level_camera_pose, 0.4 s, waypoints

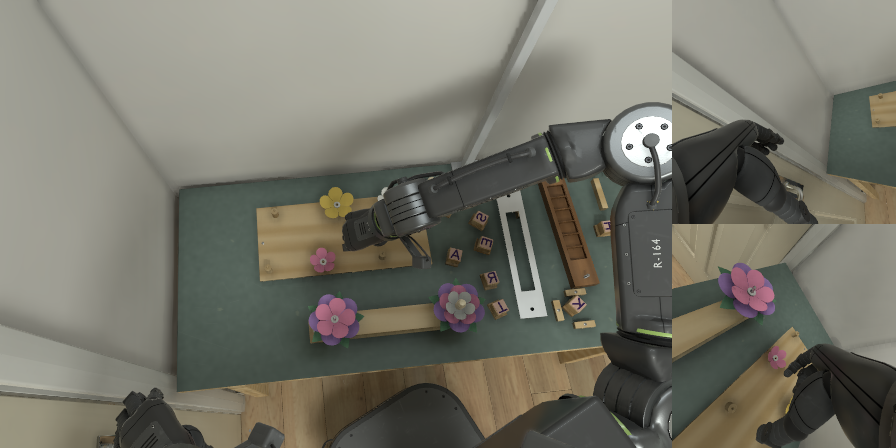R 59 850 303, 23 94 26, -95 28 -15, 43, tips 12 2 104, 12 77 105, 5 37 62, -8 34 55, -17 33 50. L -169 591 -5, 0 100 0, 77 0 -63, 81, tips 13 10 103, 18 -89 104, 3 -90 105, -11 -90 102, -24 -88 86. Base. Camera 979, 0 93 37, 100 0 0
R515713326523594526405528485043t500500500i500500500m500500500r500500500l500500500 L458648249500600500577500437081t500500500i500500500m500500500r500500500l500500500 B500500500

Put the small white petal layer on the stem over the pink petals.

R520716340524587543426545450043t500499500
